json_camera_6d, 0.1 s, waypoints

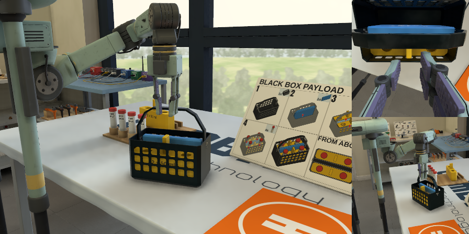R -27 -24 904, 2 97 24, 94 6 -32, 30. Base. Camera 414, -1 -97 -24
{"arm": {"position": [-0.027, -0.024, 0.904], "rotation": [0.329, -0.237, 0.914, 0.944, 0.064, -0.323], "gripper": 0.030}, "base": [0.000, 0.000, 0.000]}

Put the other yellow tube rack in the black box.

{"arm": {"position": [-0.023, -0.072, 0.923], "rotation": [0.328, -0.237, 0.914, 0.945, 0.068, -0.321], "gripper": 0.035}, "base": [0.000, -0.001, 0.000]}
